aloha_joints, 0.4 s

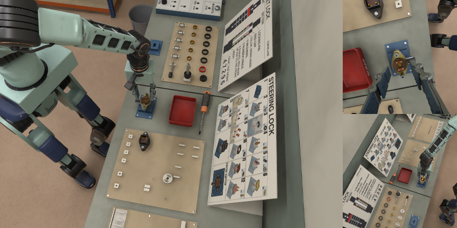R joints 16 45 56 121 -56 45 -36, 384 200 897, 0 0 -100, -92 -38 0, 48. Torso joints 398. Base. Camera 762 -244 1768, -24 42 -87, 87 50 0
[0.279, 0.794, 0.971, 2.120, -0.983, 0.782, -0.627, 0.35, 0.398, 0.000, 0.000, 0.000]

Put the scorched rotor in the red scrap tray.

[0.241, 0.829, 0.912, 2.117, -1.034, 0.742, -0.586, 0.34, 0.398, 0.000, 0.000, 0.000]
